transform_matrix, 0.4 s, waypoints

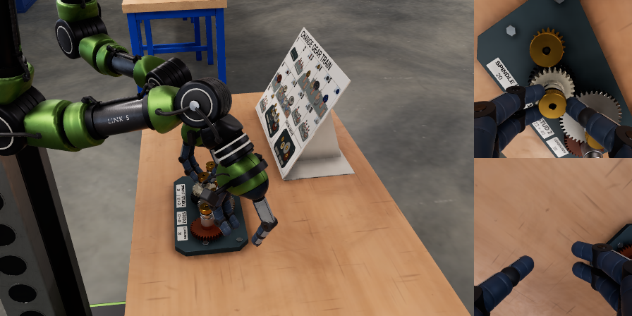R 391 -340 162, 0 0 -100, -72 69 0, 38, tips 0 -28 145, 12 27 146, -12 27 146. L 331 -46 85, 0 0 -100, 82 -57 0, 19, tips 0 20 145, 12 -16 146, -12 -16 146. Base. Camera 327 -951 698, 8 84 -53, 99 -10 -2
right matrix: -0.690 -0.724 0.002 0.391 -0.724 0.690 0.001 -0.340 -0.002 -0.001 -1.000 0.162; gripper: 0.038; thumb: 0.000 -0.028 0.145; index: 0.012 0.027 0.146; middle: -0.012 0.027 0.146
left matrix: 0.572 0.820 0.001 0.331 0.820 -0.572 0.000 -0.046 0.001 0.001 -1.000 0.085; gripper: 0.019; thumb: 0.000 0.020 0.145; index: 0.012 -0.016 0.146; middle: -0.012 -0.016 0.146
base: 0.000 0.000 0.000

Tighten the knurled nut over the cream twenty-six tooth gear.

right matrix: -0.690 -0.724 0.002 0.391 -0.724 0.690 0.000 -0.340 -0.002 -0.002 -1.000 0.162; index: 0.012 0.026 0.146
left matrix: 0.592 0.806 0.004 0.332 0.806 -0.592 -0.006 -0.046 -0.002 0.007 -1.000 0.085; gripper: 0.018; thumb: 0.000 0.021 0.145; index: 0.012 -0.018 0.146; middle: -0.012 -0.017 0.146
